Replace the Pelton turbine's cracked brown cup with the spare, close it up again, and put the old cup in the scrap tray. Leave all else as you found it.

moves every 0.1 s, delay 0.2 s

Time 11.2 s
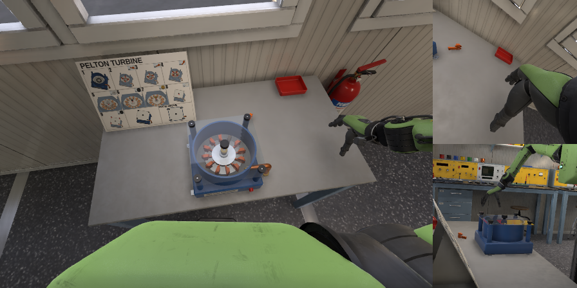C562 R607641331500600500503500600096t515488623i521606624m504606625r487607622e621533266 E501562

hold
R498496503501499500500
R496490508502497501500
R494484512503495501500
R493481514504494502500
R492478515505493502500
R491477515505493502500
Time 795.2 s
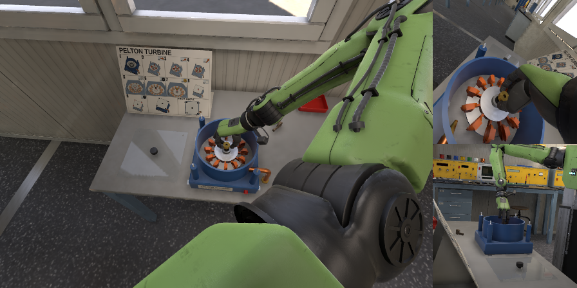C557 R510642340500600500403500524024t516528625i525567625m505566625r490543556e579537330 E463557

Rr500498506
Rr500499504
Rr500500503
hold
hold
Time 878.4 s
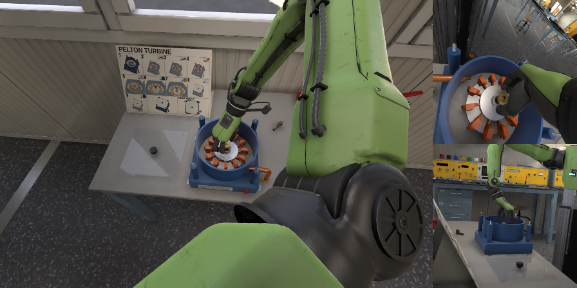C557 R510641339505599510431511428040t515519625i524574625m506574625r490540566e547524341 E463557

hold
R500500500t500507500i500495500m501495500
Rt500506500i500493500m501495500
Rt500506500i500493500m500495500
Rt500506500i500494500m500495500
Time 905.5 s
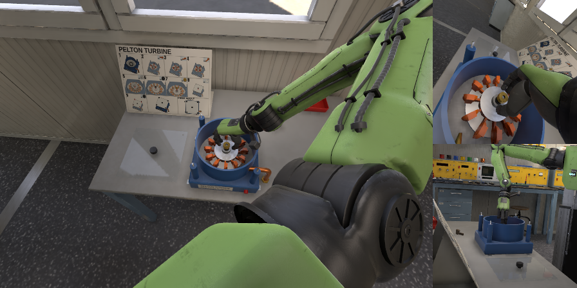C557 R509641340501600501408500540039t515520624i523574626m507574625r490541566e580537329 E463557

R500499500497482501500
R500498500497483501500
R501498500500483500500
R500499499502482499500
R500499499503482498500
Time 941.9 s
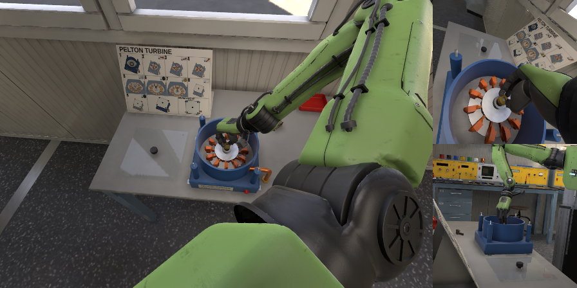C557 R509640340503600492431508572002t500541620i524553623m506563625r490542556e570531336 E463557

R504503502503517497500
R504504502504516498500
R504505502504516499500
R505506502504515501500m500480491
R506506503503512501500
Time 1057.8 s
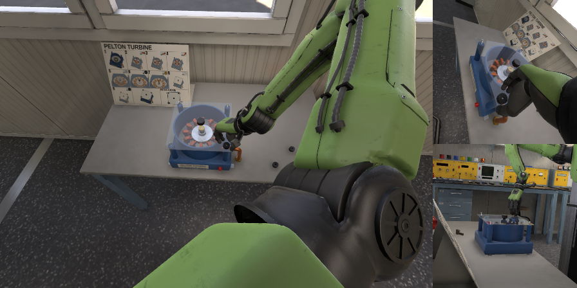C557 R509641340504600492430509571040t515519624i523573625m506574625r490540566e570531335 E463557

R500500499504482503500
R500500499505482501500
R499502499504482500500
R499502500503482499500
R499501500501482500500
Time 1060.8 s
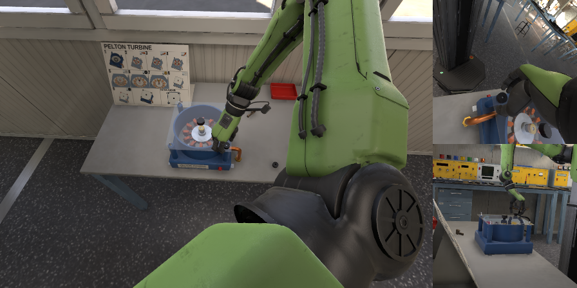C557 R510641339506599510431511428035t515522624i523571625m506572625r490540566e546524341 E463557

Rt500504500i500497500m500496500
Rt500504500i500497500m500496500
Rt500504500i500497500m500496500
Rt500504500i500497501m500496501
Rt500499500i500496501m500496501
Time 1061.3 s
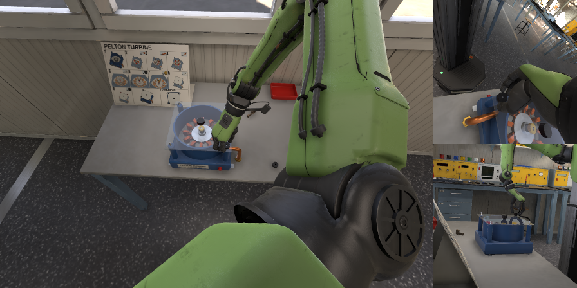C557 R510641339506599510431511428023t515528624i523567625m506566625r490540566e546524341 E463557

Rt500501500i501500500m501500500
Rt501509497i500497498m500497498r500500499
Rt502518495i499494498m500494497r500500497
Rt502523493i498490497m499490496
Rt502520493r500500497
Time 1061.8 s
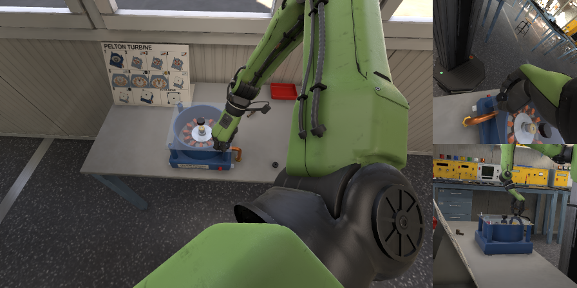C557 R510641339506599510431511428019t515530624i524565625m506563625r490540565e546524341 E463557

R500500499500503501500t502520493i498490497m499490496r500500497
R500500499501508501500m500490496
R499500499501512501500r500500497
R499499499501514501500i499490497
R499499500500515501500r500501497
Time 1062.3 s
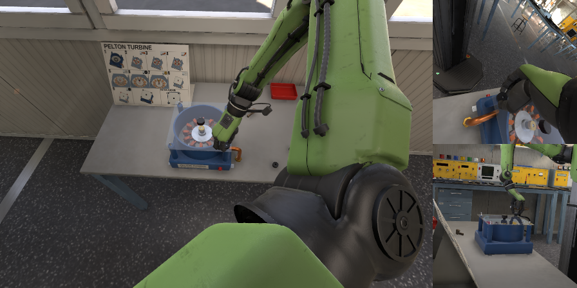C557 R510641339506599510424511436018t515531624i523564625m506563625r490540560e550524341 E463557

R500499500499515502500
R500500499499516502500
R499500499499516502500r500501498
R499499499499516502500
R499499500498517503500
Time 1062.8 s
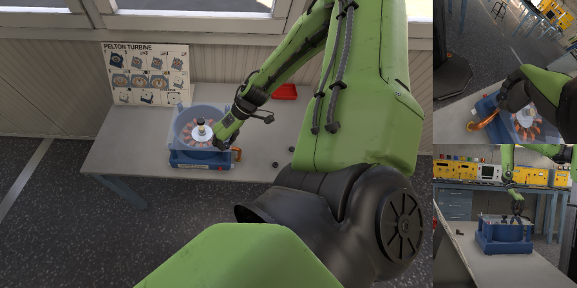C557 R510641339505600507409508459017t514531624i524564625m506563625r490542557e560526338 E463557

R499500500498518503500
R499500500497518503500
R499500500497518503500
R499500500497518502500
R499501500498518502500
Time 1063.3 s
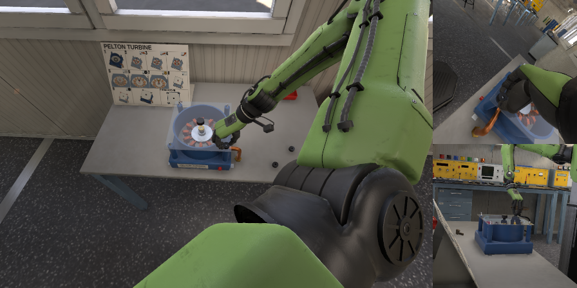C557 R509641339502600502401502490017t514530624i524563625m506562625r490542556e571531334 E463557

R499502500498519502500t504521493r499501500
R499502500499519501500
R499501500501519500500
R499500500502518499500
R499500500500518500500
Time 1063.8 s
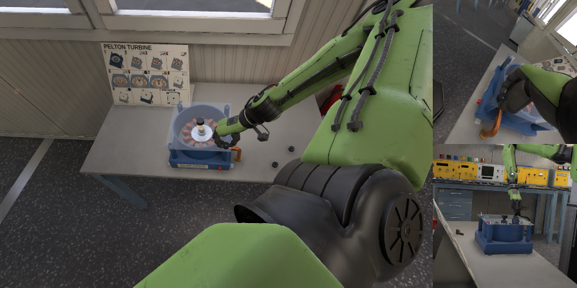C557 R508641340500600500403500524017t514530624i524562625m506561624r489543556e578535331 E463557

R499499500498518500500
R500499501497519501500
R500499501496518500500
R499499501495518498500
R498499501496517496500t505523493
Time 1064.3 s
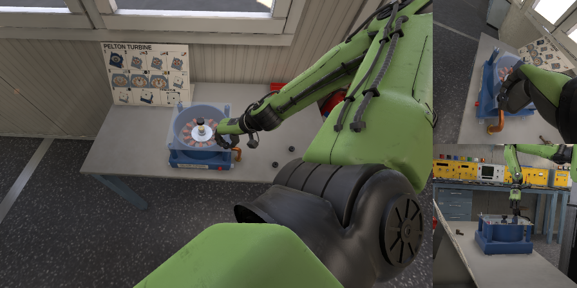C557 R509641340500600496416502555017t515530624i524562625m506561625r489543556e579536330 E463557

R498499501498517495500
R498499500499516496500
R497499499501516496500
R497499499502516497500
R497499499503515498500
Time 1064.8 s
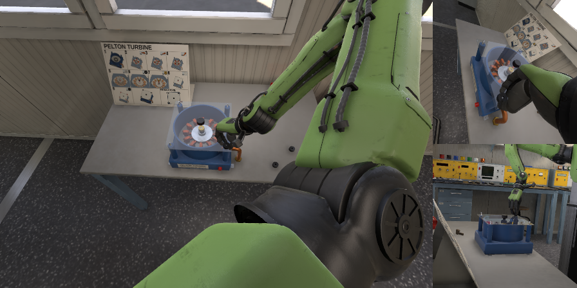C557 R509641340504600492435509575018t515529625i524562625m506561625r489543556e567530336 E463557

R498499499504514499500
R498500500504513501500
R498501500503510501500
hold
hold
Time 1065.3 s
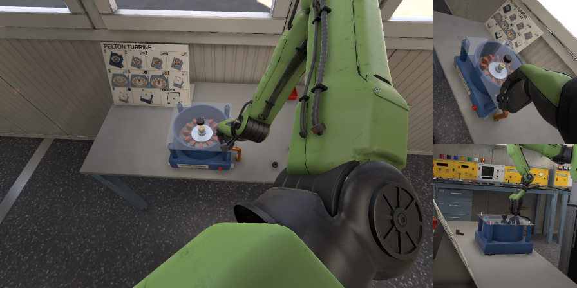C557 R508641340503600497458504590017t515530625i524562625m506562625r489543556e548528342 E463557

R498500500500500500500
hold
Rt503512497i499496499m500496498
Rt501500500i500499500m500499500
Rt500498500i500502500m500501500
Rt500498500i500503500m500503500
Rt501497500i500504500m500504500
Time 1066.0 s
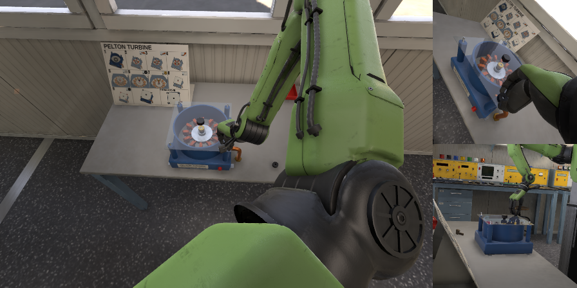C557 R508641340503600497459504591020t514528625i524563625m506562625r489543556e547528342 E463557

Rt501493499i500508500m500508500r500499502
Rt501491499i500508500m500509500r501498506
Rt500494499r501497507
Rt500498500r500498506
Rr500499504
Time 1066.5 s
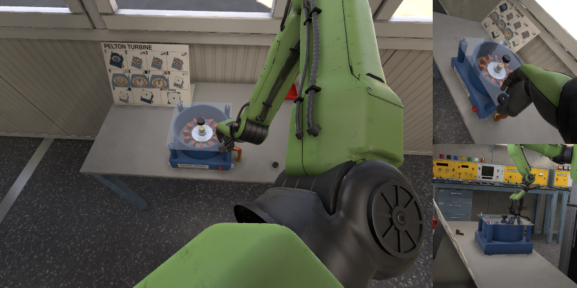C557 R508641340503600497459504591039t515519624i524573625m506573625r490541561e546528342 E463557

R500500500499498499500r500500503
R500499501498492499500
R500499501497488499500
R500499500496486500500
R501500500496485501500
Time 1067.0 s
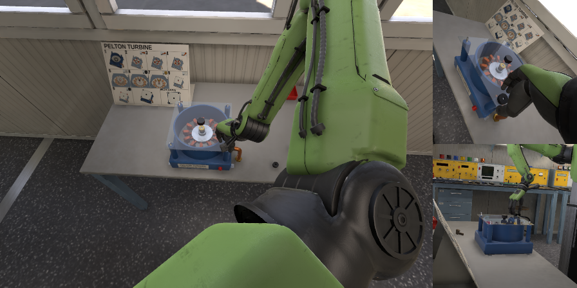C557 R508641340505600495450507586040t515519624i524574625m506574625r490540566e552527341 E463557

R501500501497485502500
R501500500498485503500
R501500500500484504500
R501499499502483505500
R500499499503483504500
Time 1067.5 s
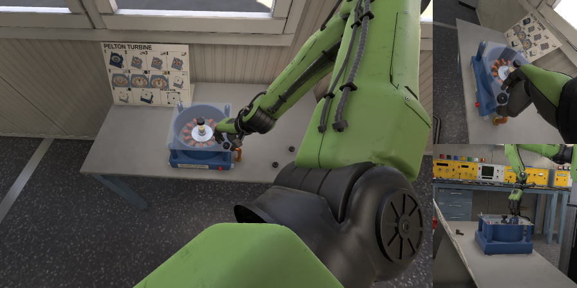C557 R509641340503600492428508569040t515519624i524574625m506574625r490540566e571532335 E463557

R500500499504483503500
R500501499504482501500
R500502499504482500500
R499501500503482500500
R499501500501482500500
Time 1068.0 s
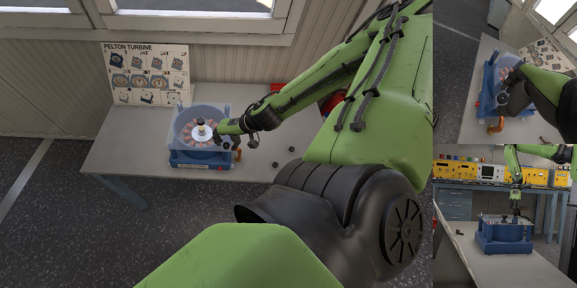C557 R509641340500600499409501542040t515519624i524574625m506574625r490540566e580537330 E463557

R500501500499482500500
R500500500498481500500
R500499500499481500500
R500498499501482499500
R500498499502482498500
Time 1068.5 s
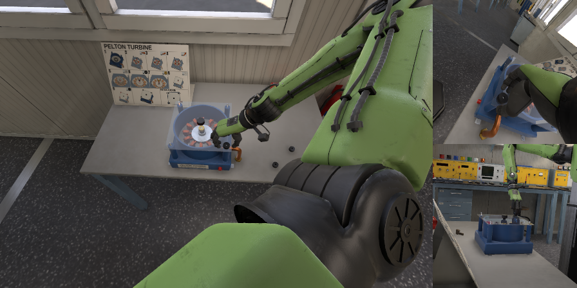C557 R509641339500600499400500509040t515519624i524574625m506574625r490540566e576534332 E463557

R500499499503482498500
R500499499503482498500
R499499499503482497500
R499499500503482497500
R500500500502483497500
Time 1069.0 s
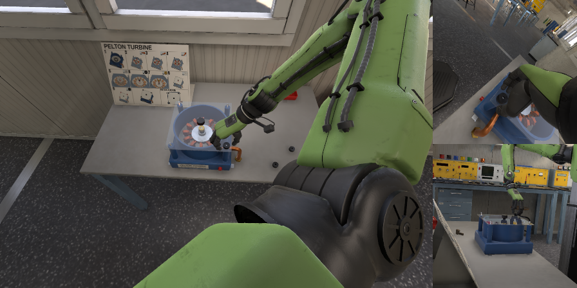C557 R509641339503600505403504476040t515519624i524574625m506574625r490540566e567529336 E463557

R500500500501484498500
R500500500501484498500
R500500500501484498500
R500500500501485498500
R499500499500485498500
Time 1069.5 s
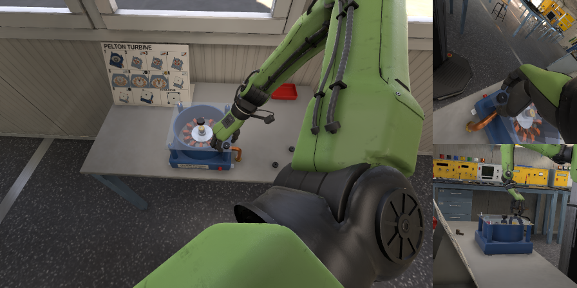C557 R510641339505599509415509448040t515519624i524574625m506574625r490540566e556525339 E463557

R500500500500486498500
R500500500499486499500
R500500500499490499500
hold
R500500500500499500500
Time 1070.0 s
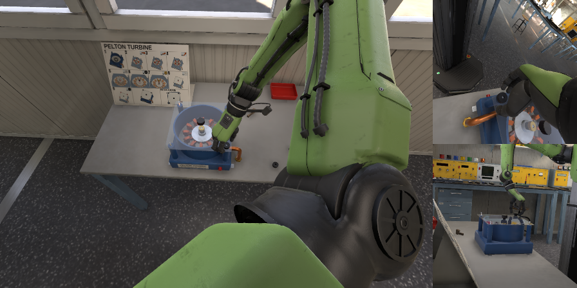C557 R510641339505599510431511429040t515519624i524574625m506574625r490540566e547524341 E463557

hold
Rt500505500i500496500m500495500
hold
Rt500505500i500496500m500495500
Rt500504500i500496500m500495500
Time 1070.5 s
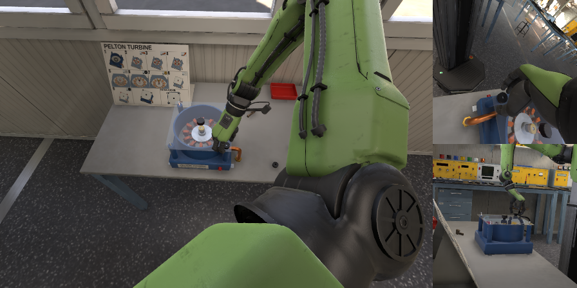C557 R510641339505599510431511428033t515522624i524571625m506570625r490540566e547524341 E463557

Rt500504500i500496500m500495500
Rt500504500i500496500m500495500
Rt500504500i500496500m500495500
Rt500504500i500496500m500498500
Rt500501500i500496500m500501500
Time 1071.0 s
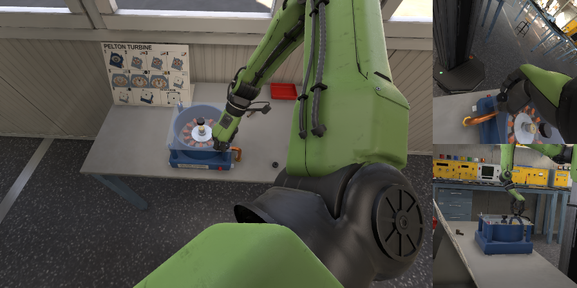C557 R510641339505599510431511428021t515528624i524565625m506564626r490540566e547524341 E463557

Rt501509498i499497499m500495498r500500499
Rt502519494i498492497m500490496r500500497
Rt502520494
R500500500500503500500i499490497m499489496r500500497
R500500500501508500500r500500497
R500500500501512501500
R500500500501514501500m500490496r500500497
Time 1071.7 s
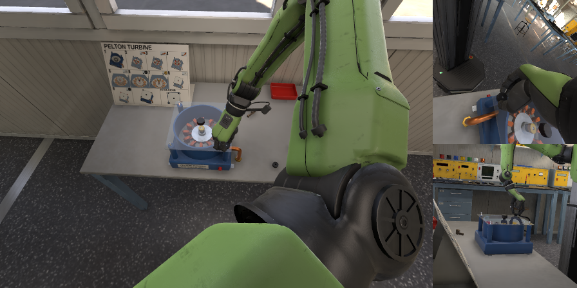C557 R510641339506599510429511430018t515530624i524563625m506562625r490540562e548524341 E463557

R500500500500515502500
R500500500500515502500t502519494r500501497
R500500500499516502500
R500500500499516502500
R500500500498516502500r500501499
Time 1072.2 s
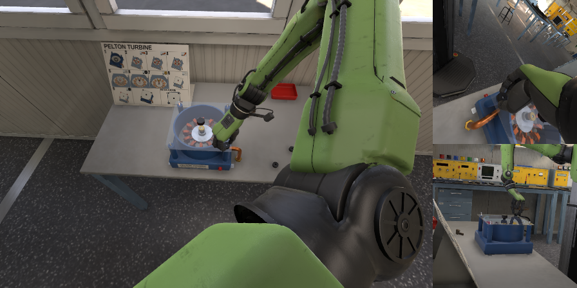C557 R510641339506599509413509451017t515530624i524563625m506562625r490541558e559526339 E463557

R500500500498517503500
R500500500498518503500
R500500500497518503500r500501499
R500500500497518503500
R499501501497518503500
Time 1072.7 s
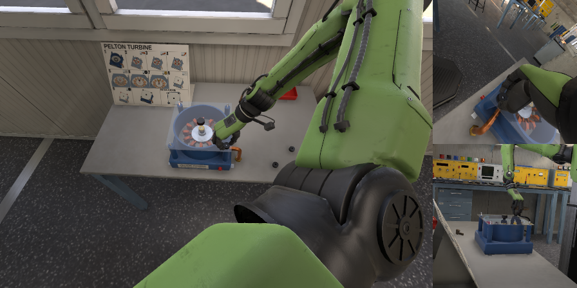C557 R509641339503600504402504481017t514530624i524563625m506562625r490542557e569530335 E463557

R499501501497518502500t503521493i498491497
R499502500498518501500t504524491i498490497m500489495
R499502500500518500500t504526490i497489496m500488494
R499501500502519500500t505528489i497489496m500488494
R500500500501519500500i498489496m499488495
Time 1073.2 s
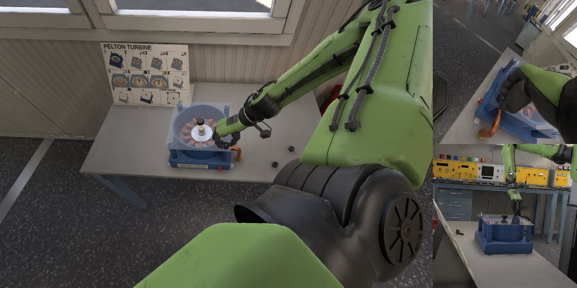C557 R508641340500600499401500514017t514530624i524562625m506561625r490543556e577534332 E463557

R500500500500519500500
R500500500498518500500
R500499501497518500500
R500499501496518500500
R499499501495517498500
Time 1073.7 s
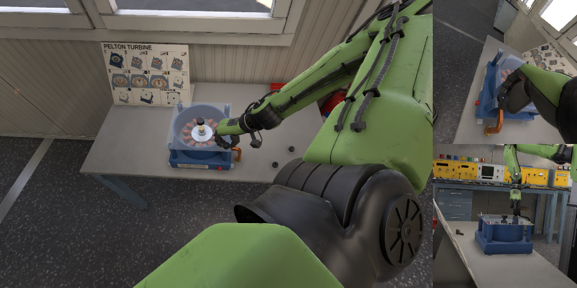C557 R509641340500600499411501546016t514530624i524562625m505561625r490543556e579537330 E463557

R498499501496517497500
R498499501497517495500
R497499500499516495500
R497499500501516496500
R497499500503516497500t503526490i498490496m500489495
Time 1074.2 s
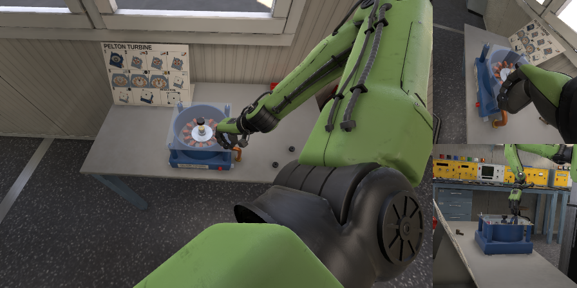C557 R509641340504600491431509571017t515530624i524562625m505561625r490543556e566530336 E463557

R498499499504515498500t504528489i498489496m500488494
R498500499504514500500
R498501500504513501500
R498501500503510501500
R498500500
